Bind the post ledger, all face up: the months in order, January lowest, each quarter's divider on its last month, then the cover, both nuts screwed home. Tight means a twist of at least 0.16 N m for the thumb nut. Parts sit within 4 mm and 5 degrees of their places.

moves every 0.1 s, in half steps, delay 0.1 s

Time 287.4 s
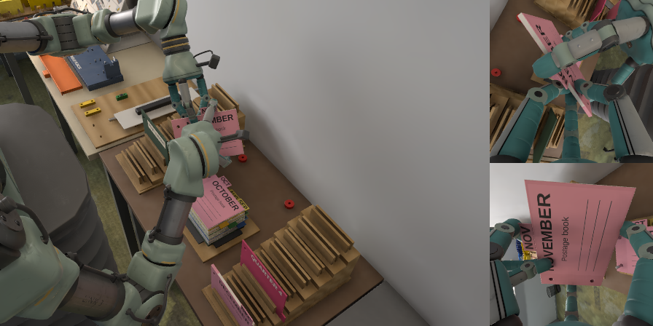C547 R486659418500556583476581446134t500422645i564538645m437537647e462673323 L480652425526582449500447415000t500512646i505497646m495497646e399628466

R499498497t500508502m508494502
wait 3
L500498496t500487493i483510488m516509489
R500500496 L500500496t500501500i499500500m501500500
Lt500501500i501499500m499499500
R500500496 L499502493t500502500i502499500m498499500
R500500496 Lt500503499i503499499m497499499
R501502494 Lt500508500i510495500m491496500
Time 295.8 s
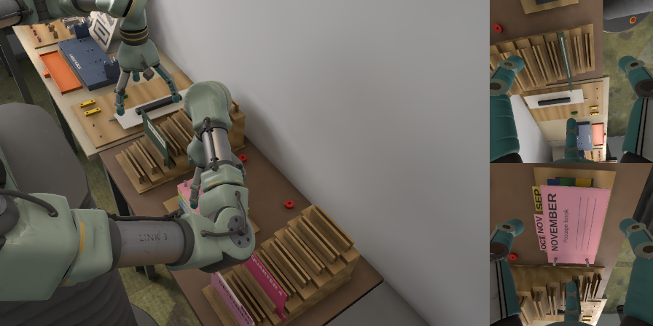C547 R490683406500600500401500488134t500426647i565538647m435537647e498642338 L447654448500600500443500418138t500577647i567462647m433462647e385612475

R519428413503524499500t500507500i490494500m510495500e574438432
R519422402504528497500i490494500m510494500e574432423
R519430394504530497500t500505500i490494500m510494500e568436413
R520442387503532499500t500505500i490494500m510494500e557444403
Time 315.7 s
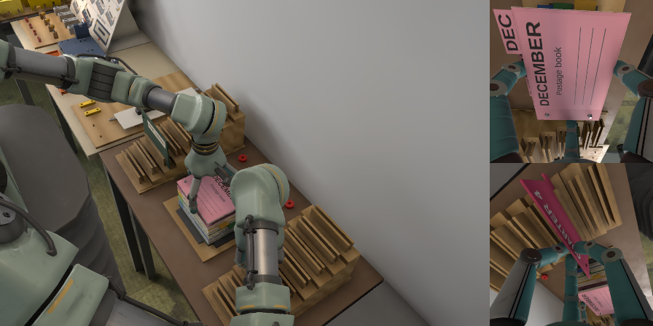C547 R518684355507600505409505542008t500489647i511506647m490506647e509639283 L487694408500600500462500407117t500566647i558464647m443467646e425640441

Rt500501500i499500500m505497500
Rm505497499
Rt500511494i486492491m512493492
Rt500521487i474485481m522488482
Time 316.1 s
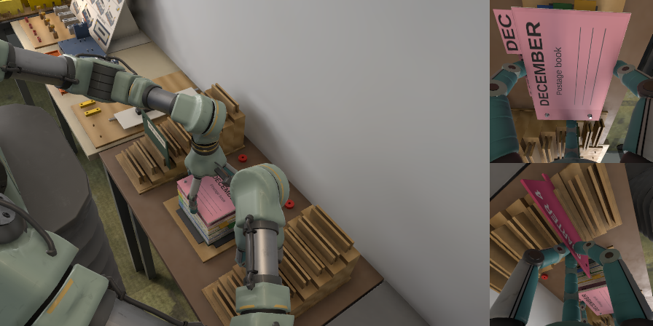C547 R518684355507600505409505542004t500491647i511506648m493504648e509639283 L487694408500600500462500407117t500566647i558464647m443467646e425640441

Rt500527482i467481472m530483472
Rm529484473
R497496501t500524483
R497494501i469482474 Lt500494501i496504501m501500500
R497482501 Lt500498500i499501500m501500500
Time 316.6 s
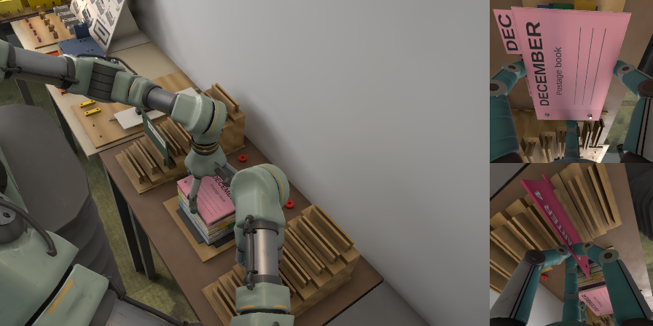C547 R518684355507600505409505542000t500494646i508505646m495503646e509639283 L487694408500600500462500407117t500566647i558464647m443467646e425640441

R496466503 Lt500501500i501500500m499500500
R495436506e525464512 L497494501t500502500i502499500m498500500
R489408513 L496488500t500503500i503499500m497499500
R477378529 L495468502499502497500t500504500i504498500m496498500
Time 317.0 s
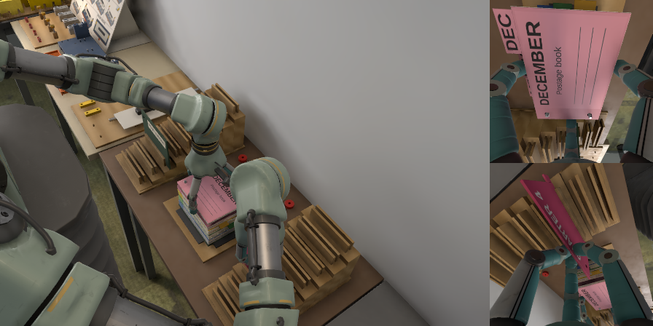C547 R518679355507600505409505542000t500494646i508506646m495503646e511637284 L487694408500600500462500407121t500568647i559463646m441466646e425640441

R467360544500502500500 L491448504501506494500t500509500i507497500m492495500
R462360564502506505500 L481426511503516486500i505499500
R460376581503516513500e547400595 L471416519507526477500i503500500e468476551
R464408598505530522500e528432601 L459416529511538465500m499500500e440490557
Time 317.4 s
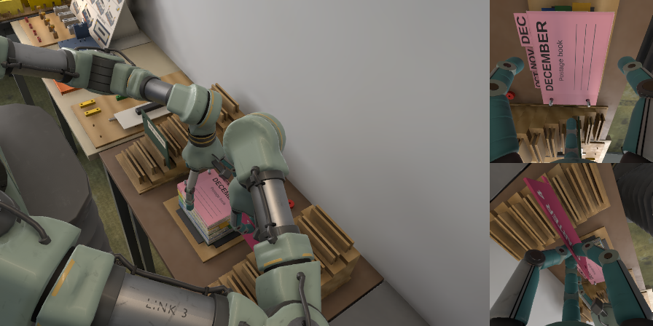C547 R514660362507600506410504543000t500494646i508506646m495503646e519622291 L486687408504600501458502409138t500577647i566461646m433461646e425637444

R473440609506544532500e510466601 L451424536514546458500e418508557
R482466609509554540500 L448430537514552453500
R490484600512560544500 L452432534515554452500
R498492584513564546500 L464430522516556450500
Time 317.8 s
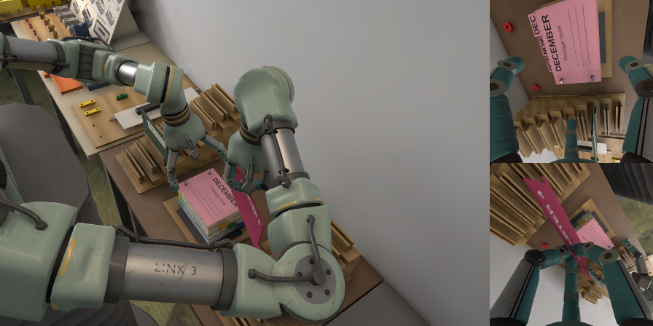C547 R510650378492599509422488562000t500494646i508506646m495503646e523613305 L480675414526597504440519422138t500577647i566461646m433462646e414636453

R503496566513566546500 L482426509516556450500
R506496555513566546500 L500422491516556450500
R508498546513566546500e487538505 L516418477516556450500e457522501
R509500545513566546500 L529416470516556450500e470524494
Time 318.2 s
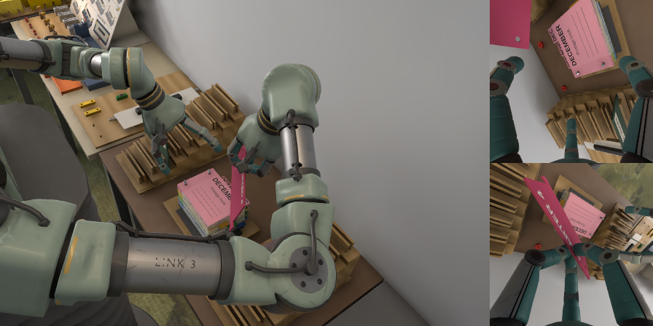C547 R510650389473594521452468582000t500494646i508506646m495503646e521616310 L478664415550586499428541444138t500577647i566461646m433462646e401639458

R509498545512564544500 L535420466516556450500e476524490
R506498537511554537500 L543438468516554450500
R504498529508542529500m528484474 L549458469515552452500
R500498518505526518500i470481474 L557486470513550455500
